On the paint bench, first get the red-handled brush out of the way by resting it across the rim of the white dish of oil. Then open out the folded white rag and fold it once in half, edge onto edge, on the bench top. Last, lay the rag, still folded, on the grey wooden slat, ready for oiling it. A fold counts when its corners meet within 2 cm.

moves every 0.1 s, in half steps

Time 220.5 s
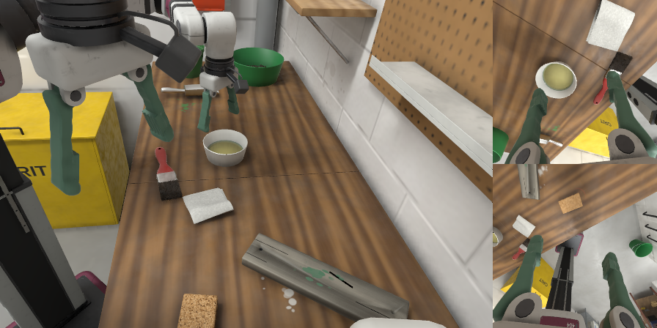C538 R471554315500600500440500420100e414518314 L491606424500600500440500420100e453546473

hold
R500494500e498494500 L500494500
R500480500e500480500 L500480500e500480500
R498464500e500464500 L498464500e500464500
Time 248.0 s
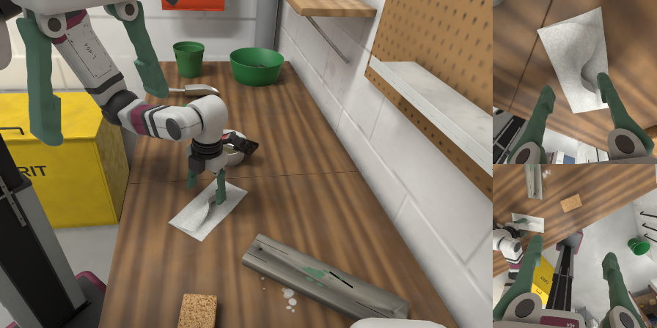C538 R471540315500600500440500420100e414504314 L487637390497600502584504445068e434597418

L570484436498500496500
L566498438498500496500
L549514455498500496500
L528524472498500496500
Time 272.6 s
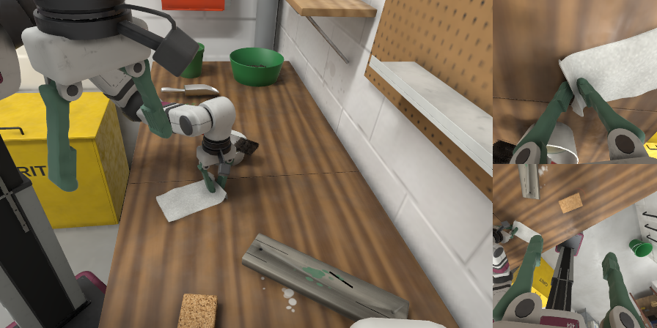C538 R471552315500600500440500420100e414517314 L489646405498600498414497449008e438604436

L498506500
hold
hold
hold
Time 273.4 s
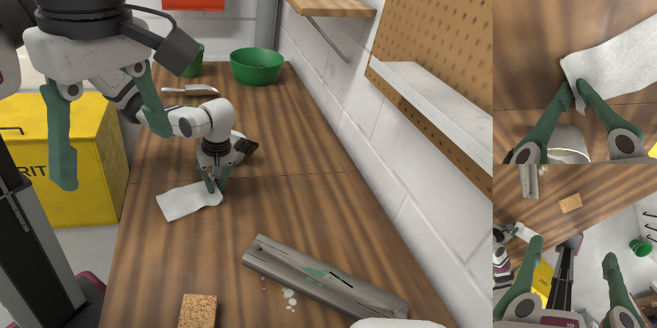C538 R471552315500600500440500420100e414516314 L489646404498600499404497471006e438605433

L503502476498574498500
L501500476498576498500
L500500474498574500500
L502500474498574498500
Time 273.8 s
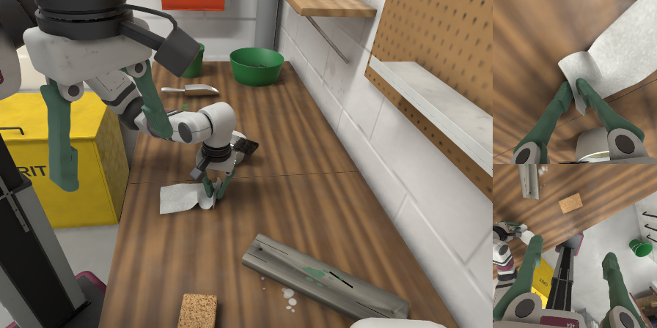C538 R471553315500600500440500420100e414516314 L490646398497600499404498526006e439606428

L502498474498574498500
L502498472498574498500
L502498466498574500500
L505496458498572498500
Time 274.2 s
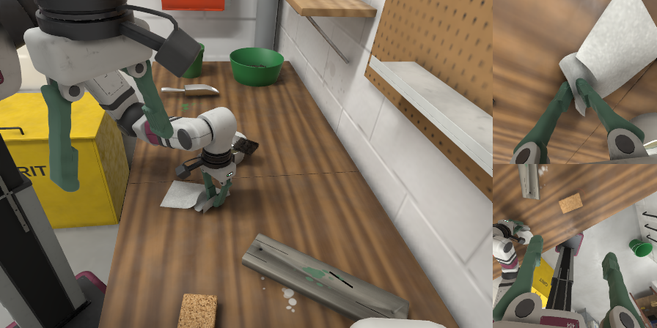C538 R471553315500600500440500420100e414516314 L490646392497600499433499574006e440606421

L511496445498562496500
L516494435498548494500
L522492433495520488500
L530488434491494481500
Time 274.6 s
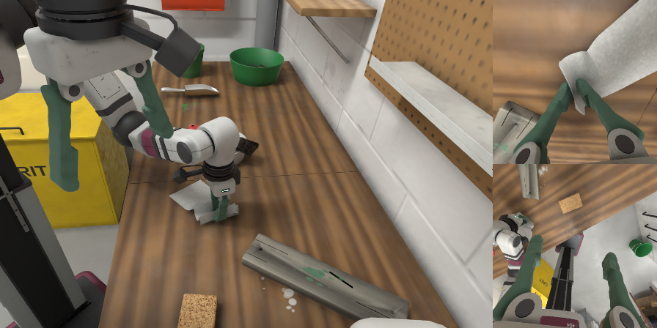C538 R471553315500600500440500420100e414516314 L494645378502600497462504592006e441605408

L536476440487474479500
L543464443483462479500
L549464447481458481500
L553470451479458481500
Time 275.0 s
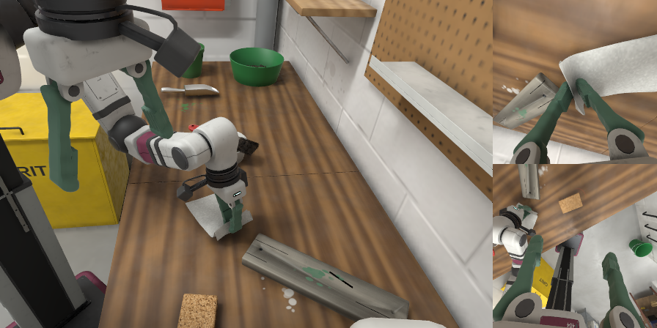C538 R471553315500600500440500420100e414516314 L503638365519597488442521578006e442603401

L555484455477460481500
L557496456477464483500
L560500460477470483500
L562498462479476481500
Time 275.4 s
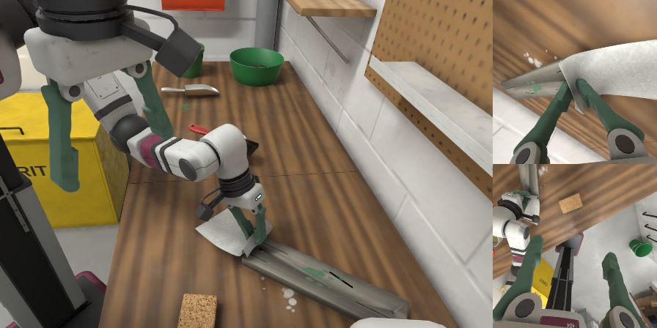C538 R471553315500600500440500420100e414516314 L516636355535591479427540555006e445600396

L562500464479480479500
L562500464479484479500
L562500464483490479500
L564500466487496477500
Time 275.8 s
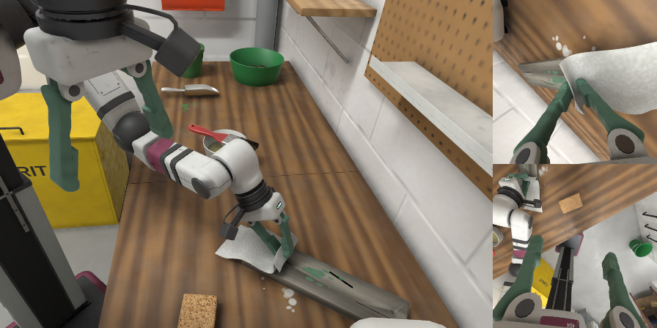C538 R471553315500600500440500420100e414516314 L530636347550582472428558539006e449596392

L564504466489500479500
L562510466493500484500
L550512473496500492490
L533514484
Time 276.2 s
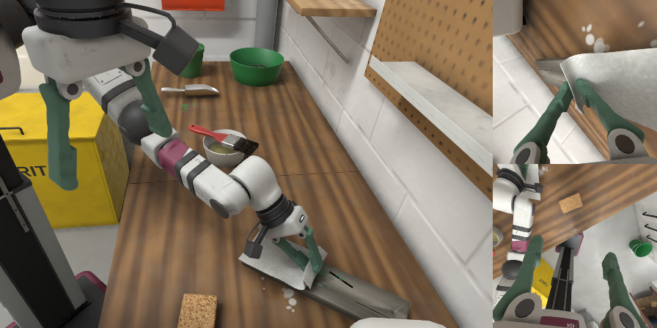C538 R471552315500600500440500420100e414516314 L543637339559574467435568535006e457584384

L514516497
L498518508
hold
hold
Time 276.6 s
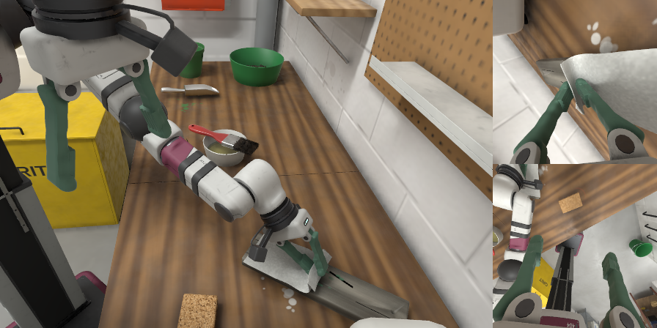C538 R471552315500600500440500420100e414516314 L544637339560573466436568535005e458582382

L498516506
hold
R504502498
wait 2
L496518508504498502515
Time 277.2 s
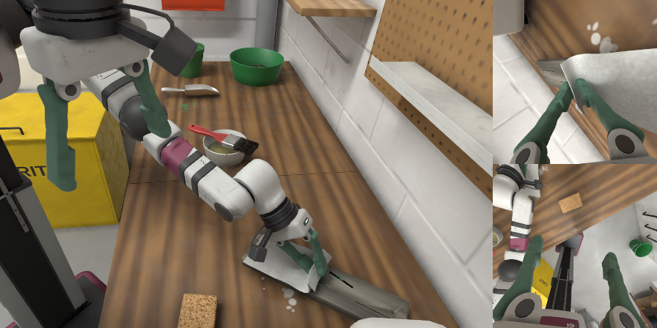C538 R471552315500600500440500420100e414517314 L544637339560573467436568535005e458582382

L497520510504498502529
L500514508
L504510506
L508504504
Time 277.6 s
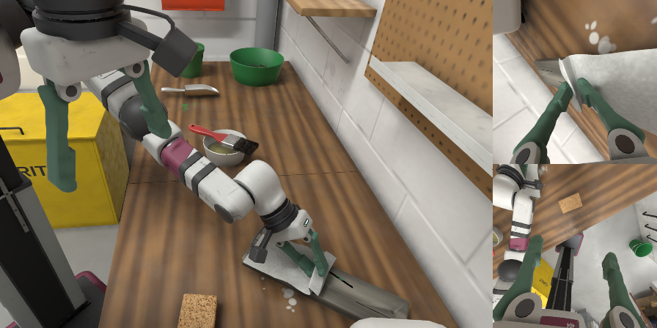C538 R471553314500600500440500420100e414517314 L545637339560574468435568535013e458581381

L510490499
L502478502
L494462506502500502500
L483440513507500512500
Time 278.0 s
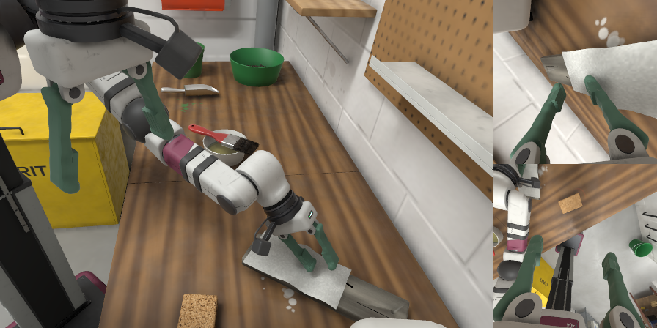C538 R471553314500600500440500420100e414517314 L545631339558575469434566536034e458583383

L465426520514500525500
L448426527520500537500
L438434534523500541500
R500500500 L446452529518500535500
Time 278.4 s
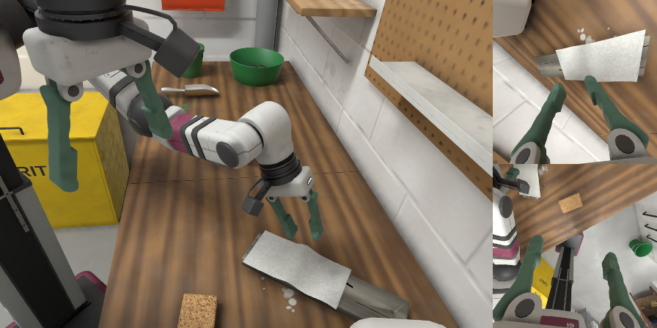C538 R471553314500600500440500420100e414517314 L533615345538591480420542543034e461581385

L459470523514500527500
L477486513
hold
R500500500 L498500502502502504500
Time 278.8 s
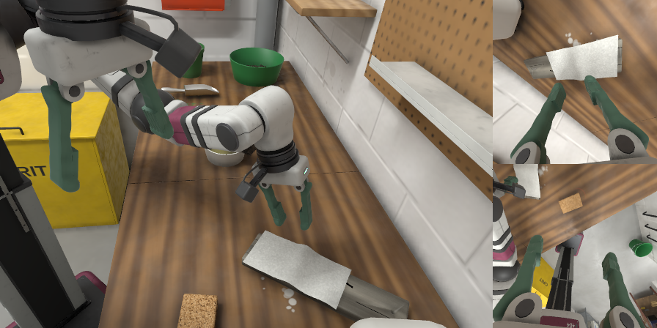C538 R471553315500600500440500420100e414517314 L529613348529594485417533545034e462579386

hold
hold
hold
hold
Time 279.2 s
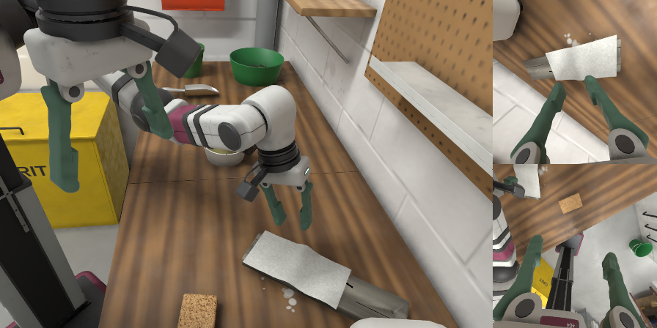C538 R471553314500600500440500420100e414516314 L529613348528595485417532546034e463578385

hold
hold
hold
hold
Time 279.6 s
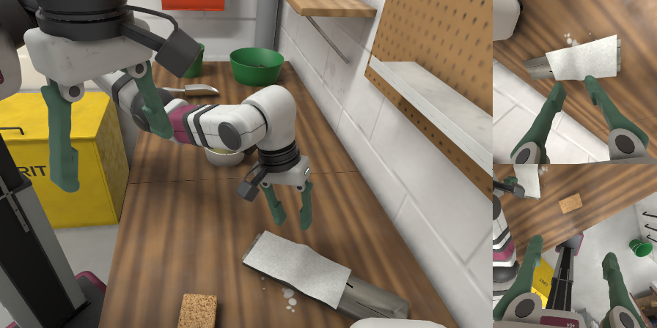C538 R471553315500600500440500420100e414516314 L529613348528595485417532546034e463578385

done
